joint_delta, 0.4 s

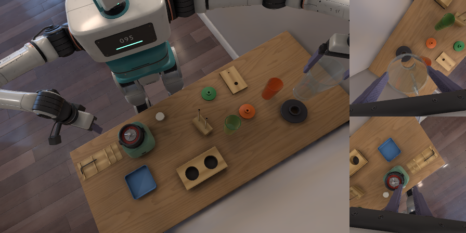R joints 120 56 -101 119 -68 95 96, 370 -229 328, 0 0 -100, -55 -84 0, 32. L joints 107 67 -86 47 -99 109 126, 441 642 341, 0 0 -100, -54 -84 0, 118. Torso joints 398. Base. Camera 676 88 1067, -33 -1 -95, 29 95 -11

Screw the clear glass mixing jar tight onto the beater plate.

R500500501501500500500500 L505502501503496506501490 B511500459
